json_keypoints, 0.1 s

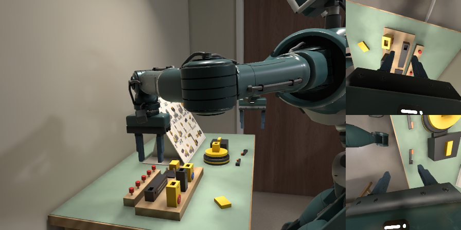R 334 -198 889, 0 0 -100, 95 30 0, 74. L 413 382 917, -1 -1 -100, 95 31 -1, 46. Base. Camera -57 905 1164, 59 -79 -18, -81 -59 -5
{"right": {"points": [333.6, -198.1, 1009.1, 289.1, -212.5, 889.1, 378.4, -183.9, 889.2]}, "left": {"points": [413.9, 382.7, 1037.2, 444.4, 392.3, 917.0, 381.9, 371.7, 917.5]}, "base": [0.0, 0.0, 0.000]}

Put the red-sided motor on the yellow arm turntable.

{"right": {"points": [331.4, -198.9, 1010.4, 287.1, -213.2, 890.3, 376.4, -184.6, 890.6]}, "left": {"points": [411.0, 381.7, 1039.4, 442.0, 391.4, 919.3, 379.5, 370.8, 919.5]}, "base": [-35.9, -11.5, 0.001]}
